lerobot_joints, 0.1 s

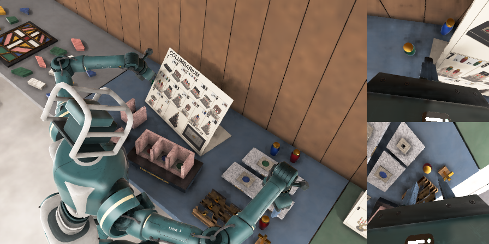R joints 124 59 -112 73 -76 103 -152, 489 -441 163, 0 0 -100, -26 -97 0, 51. L joints 116 76 -107 110 -105 69 -136, 518 390 108, 58 7 -81, 12 -99 0, 0. Torso joints 254. Base. Camera -144 -752 1308, 39 53 -75, 83 -56 4
{"right_j1.pos": 124.1, "right_j2.pos": 58.9, "right_j3.pos": -111.7, "right_j4.pos": 73.2, "right_j5.pos": -76.1, "right_j6.pos": 102.6, "right_j7.pos": -152.5, "right_grip.pos": 46, "left_j1.pos": 115.6, "left_j2.pos": 75.7, "left_j3.pos": -106.5, "left_j4.pos": 110.0, "left_j5.pos": -105.4, "left_j6.pos": 68.8, "left_j7.pos": -135.9, "left_grip.pos": 0, "t1.pos": 253.6, "forward.pos": 0.0, "left.pos": 0.0, "turn_left.pos": 0.0}

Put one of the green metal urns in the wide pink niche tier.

{"right_j1.pos": 124.1, "right_j2.pos": 58.9, "right_j3.pos": -111.7, "right_j4.pos": 73.2, "right_j5.pos": -76.1, "right_j6.pos": 102.6, "right_j7.pos": -152.4, "right_grip.pos": 46, "left_j1.pos": 115.7, "left_j2.pos": 76.1, "left_j3.pos": -106.4, "left_j4.pos": 111.4, "left_j5.pos": -106.0, "left_j6.pos": 69.5, "left_j7.pos": -134.5, "left_grip.pos": 0, "t1.pos": 253.6, "forward.pos": 0.0, "left.pos": 0.0, "turn_left.pos": 0.0}
